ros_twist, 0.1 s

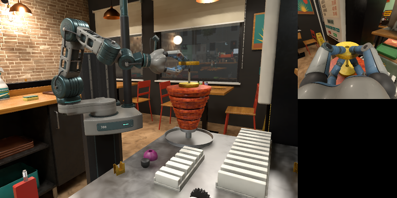R 302 342 370, 3 100 -9, 71 -9 -70, 20, tips 0 -20 155, 20 0 156, 0 19 155, -20 0 155. Base. Camera 1122 -96 382, -93 31 -19, 32 95 -3

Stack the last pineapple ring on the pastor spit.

twist: {linear: {x: -0.002, y: 0.002, z: -0.072}, angular: {x: 0.11, y: -0.04, z: 0.00}}
gripper: {position: 0.005}
thumb: {thumb_x: 0.000, thumb_y: -0.011, thumb_z: 0.003}
index: {index_x: -0.005, index_y: -0.010, index_z: -0.013}
middle: {middle_x: 0.000, middle_y: 0.000, middle_z: 0.000}
ring: {ring_x: -0.010, ring_y: -0.010, ring_z: 0.008}
cmd_vel: {linear: {x: 0.000, y: 0.000}, angular: {z: 0.00}}
